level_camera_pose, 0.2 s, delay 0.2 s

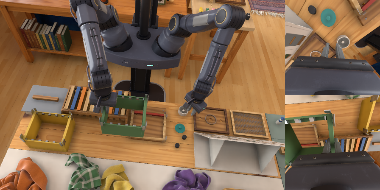R -119 895 532, -1 100 0, -100 -1 7, 12. L 325 1039 627, -1 100 0, -59 0 81, 21. Camera 1122, 5 82 57, 100 -6 0
R470724383499600500400499507012 L581760407499600500441500581021

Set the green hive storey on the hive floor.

R494729390500600500400500509000 L607758405500600500417500556031
